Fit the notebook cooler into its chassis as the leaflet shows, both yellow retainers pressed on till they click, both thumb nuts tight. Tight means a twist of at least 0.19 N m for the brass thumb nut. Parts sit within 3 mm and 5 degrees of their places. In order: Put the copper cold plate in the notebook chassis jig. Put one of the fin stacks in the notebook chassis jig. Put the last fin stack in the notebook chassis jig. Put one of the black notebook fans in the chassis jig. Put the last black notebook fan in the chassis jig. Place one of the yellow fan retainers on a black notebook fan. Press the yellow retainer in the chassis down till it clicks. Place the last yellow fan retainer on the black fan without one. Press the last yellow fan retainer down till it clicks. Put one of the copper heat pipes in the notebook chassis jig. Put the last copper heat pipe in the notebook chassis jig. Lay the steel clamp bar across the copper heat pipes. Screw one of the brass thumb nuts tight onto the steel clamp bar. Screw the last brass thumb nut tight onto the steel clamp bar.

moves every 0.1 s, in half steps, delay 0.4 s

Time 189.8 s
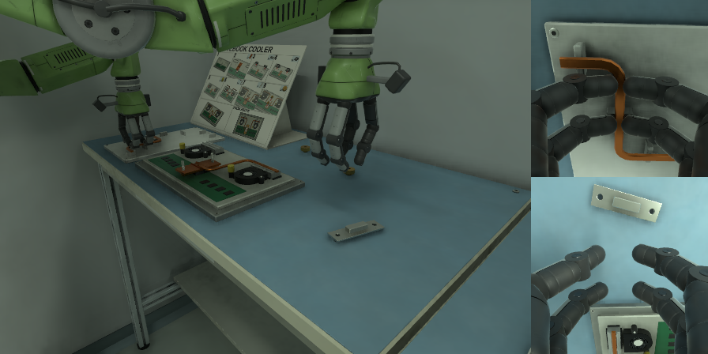C523 R530543377500600500424500435021t519481647i518519647m482519647r482481647e456492357 L414567469501600501435500576003t518510630i518491631m482491630r482510631e353516422

L497482501r500495497
L497474501
L498464499
L498458499
L498464499
L498474499
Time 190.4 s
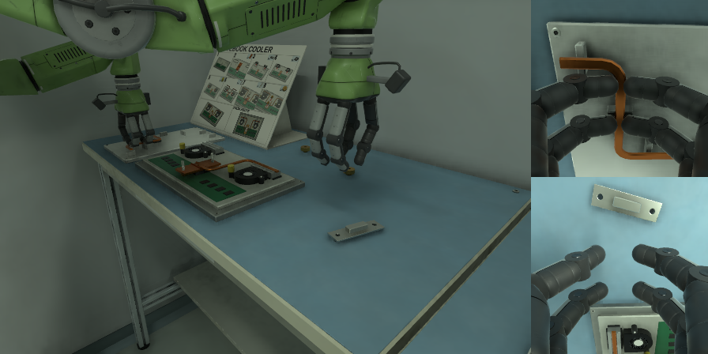C523 R530543377500600500424500435021t519481647i518519647m482519647r482481647e456492357 L413565469501600501435500576003t518510630i518491630m482491630r482510631e353515422

L498486499
hold
hold
hold
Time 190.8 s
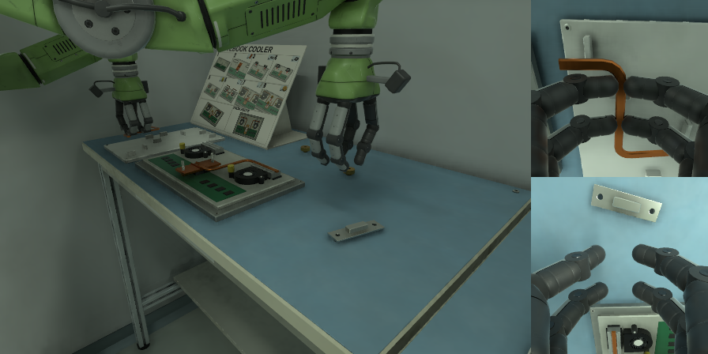C523 R530543377500600500424500435021t519481647i518519647m482519647r482481647e456492357 L413558469501600501435500576003t518510630i518491630m482491630r482510631e354514423

hold
L507498494
L517496486
L538496473502498501500
L556496461504498502500
